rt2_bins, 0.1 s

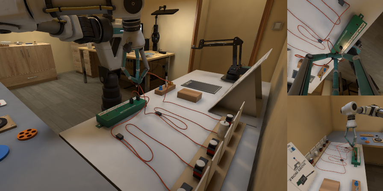R 411 -187 157, -12 24 -96, -99 -2 11, 4, tips 0 -11 198, 0 0 196, -11 9 199. Camera 822 -641 358, -58 71 -40, 77 64 1

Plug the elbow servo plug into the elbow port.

0 123 122 123 136 121 138 219 128 130 126 126 127 126 130 126 126
